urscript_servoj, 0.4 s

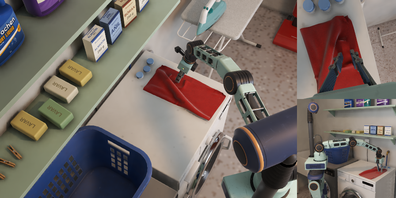R joints -2 78 15 40 -6 51 -37, 758 144 881, 17 20 -96, 70 -71 -2, 29. Torso joints 458. Camera -382 515 2478, 55 -9 -83, -23 -97 -4
servoj([-0.0390, 1.3541, 0.2678, 0.7048, -0.0994, 0.8982, -0.6525])
rq_move(202)
set_torso([0.458])

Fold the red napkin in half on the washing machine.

servoj([-0.0406, 1.3724, 0.2675, 0.6934, -0.0992, 0.8905, -0.6555])
